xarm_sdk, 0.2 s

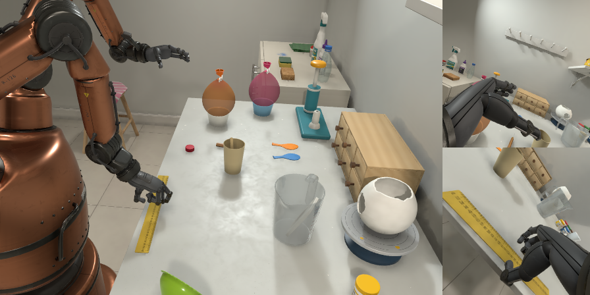R 399 32 19, 0 0 -100, 100 5 0, 26, tips 13 12 91, 13 66 91, 5 37 61, -8 34 54. L 386 433 294, 64 -74 -19, -77 -60 -23, 81, tips 13 10 103, 18 -89 104, 3 -89 105, -11 -90 102. Camera 625 -701 670, -5 85 -53, 100 8 3
right.set_servo_cartesian([399.2, 32.0, 19.5, 179.9, -0.1, 92.7])
right.set_gripper_position(278)
right.move_thumb(12.7, 12.3, 90.7)
right.move_index(13.1, 66.0, 91.4)
right.move_middle(5.4, 36.5, 61.3)
right.move_ring(-8.3, 33.9, 54.4)
left.set_servo_cartesian([386.4, 433.3, 294.1, -129.9, -72.5, -100.7])
left.set_gripper_position(850)
left.move_thumb(12.6, 10.3, 103.3)
left.move_index(17.8, -89.0, 104.3)
left.move_middle(3.3, -89.5, 105.3)
left.move_ring(-10.6, -90.1, 102.1)

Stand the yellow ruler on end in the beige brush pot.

right.set_servo_cartesian([400.5, 31.4, 5.1, 179.9, 0.0, 92.2])
right.set_gripper_position(289)
right.move_index(12.9, 67.3, 91.3)
right.move_middle(4.6, 36.5, 62.3)
right.move_ring(-8.3, 33.7, 56.1)
left.set_servo_cartesian([386.3, 433.0, 294.2, -129.9, -72.5, -100.7])
